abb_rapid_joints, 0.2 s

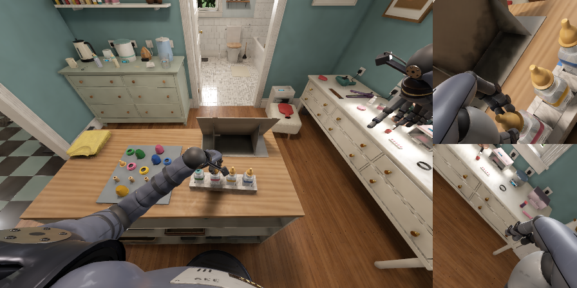R joints 103 56 -92 83 59 -100 85, 604 -453 405, 0 0 -100, 43 -90 0, 96, tips 15 -12 123, 21 106 124, 4 106 125, -13 107 122, -28 104 102. L joints 20 24 -37 118 16 -84 28, 480 95 140, 0 0 -100, -95 30 0, 19, tips 15 -28 124, 24 -62 125, 6 -62 125, -10 -43 56, -22 -41 51. Torso joints 846. Base. Camera 128 16 706, 66 14 -74, 20 -98 0
T_ROB_R: MoveAbsJ [103.4,55.7,-91.6,82.8,58.6,-99.8,85.3], vmax, fine, tool0;
T_ROB_R: g_MoveTo 96.0;
T_ROB_R: Set_thumb [15.0,-12.0,123.1];
T_ROB_R: Set_index [21.1,105.7,124.2];
T_ROB_R: Set_middle [4.0,106.2,125.3];
T_ROB_R: Set_ring [-12.5,106.7,121.6];
T_ROB_R: Set_little [-28.2,104.4,102.2];
T_ROB_L: MoveAbsJ [19.6,24.0,-36.9,118.3,16.0,-83.7,28.0], vmax, fine, tool0;
T_ROB_L: g_MoveTo 18.9;
T_ROB_L: Set_thumb [15.0,-28.0,124.1];
T_ROB_L: Set_index [23.9,-61.9,125.1];
T_ROB_L: Set_middle [6.2,-61.9,125.2];
T_ROB_L: Set_ring [-10.4,-43.0,55.7];
T_ROB_L: Set_little [-21.9,-41.4,50.8];
Set_torso [845.8];
Set_base [0.0,0.0,0.0];

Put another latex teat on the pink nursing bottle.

T_ROB_R: Set_thumb [14.9,-11.9,123.1];
T_ROB_L: MoveAbsJ [19.9,23.9,-36.8,118.5,16.2,-84.2,28.0], vmax, fine, tool0;
T_ROB_L: g_MoveTo 22.9;
T_ROB_L: Set_thumb [15.0,-26.8,123.9];
T_ROB_L: Set_index [23.9,-64.9,125.1];
T_ROB_L: Set_middle [6.2,-64.9,125.2];
T_ROB_L: Set_ring [-10.2,-42.5,55.8];
T_ROB_L: Set_little [-21.3,-41.0,51.6];
Set_base [0.0,0.1,0.0];
